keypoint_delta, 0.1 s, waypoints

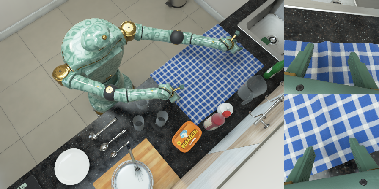R 202 1234 440, 44 85 27, 51 2 -86, 60. L 645 1231 791, 73 57 36, 46 -2 -89, 60. Camera 1280, -1 94 33, 100 1 0

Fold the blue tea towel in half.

R500500500501501499501500499 L500500500500499499500499499
